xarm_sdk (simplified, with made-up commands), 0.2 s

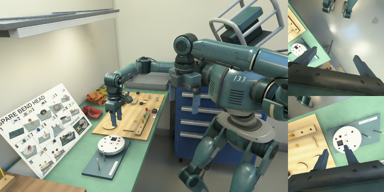R 553 -256 147, 1 0 -100, 77 64 1, 46. L 414 46 327, 0 0 -100, 0 100 0, 110. Base. Camera 853 519 662, -46 -78 -43, -85 52 -4
right.set_servo_cartesian([553.1, -255.8, 147.2, 179.5, 0.5, 129.9])
right.set_gripper_position(359)
left.set_servo_cartesian([414.1, 46.4, 327.3, -179.9, 0.0, -179.9])
left.set_gripper_position(850)
base.move(0.0, 0.0, 0.0)

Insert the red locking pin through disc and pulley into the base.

right.set_servo_cartesian([504.8, -282.6, 141.5, 179.9, 0.0, 127.0])
right.set_gripper_position(231)
left.set_servo_cartesian([414.2, 46.5, 327.5, -180.0, 0.0, -179.9])
